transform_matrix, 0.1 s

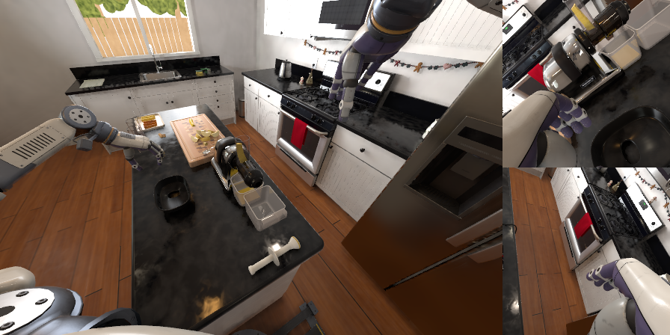R 515 -80 477, 0 0 -100, 100 0 0, 96, tips 15 -12 123, 21 106 124, 4 106 125, -13 107 122, -28 104 102. L 502 494 205, 2 -4 -100, -65 76 -4, 52, tips 15 -13 125, 21 -80 125, 4 -80 125, -12 -81 122, -28 -83 109. Base. Camera 131 19 610, 73 17 -67, 23 -97 0
right matrix: 0.000 1.000 -0.001 0.515 1.000 0.000 0.001 -0.080 0.001 -0.001 -1.000 0.477; gripper: 0.096; thumb: 0.015 -0.012 0.123; index: 0.021 0.106 0.124; middle: 0.004 0.106 0.125; ring: -0.013 0.107 0.122; little: -0.028 0.104 0.102
left matrix: -0.758 -0.652 0.022 0.502 -0.653 0.757 -0.039 0.494 0.008 -0.044 -0.999 0.205; gripper: 0.052; thumb: 0.015 -0.013 0.125; index: 0.021 -0.080 0.125; middle: 0.004 -0.080 0.125; ring: -0.012 -0.081 0.122; little: -0.028 -0.083 0.109
base: 0.000 0.000 0.000

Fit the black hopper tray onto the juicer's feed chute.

right matrix: 0.000 1.000 -0.001 0.515 1.000 0.000 0.001 -0.079 0.001 -0.001 -1.000 0.477
left matrix: -0.832 -0.555 0.026 0.499 -0.555 0.831 -0.040 0.504 0.000 -0.048 -0.999 0.153; little: -0.027 -0.083 0.110
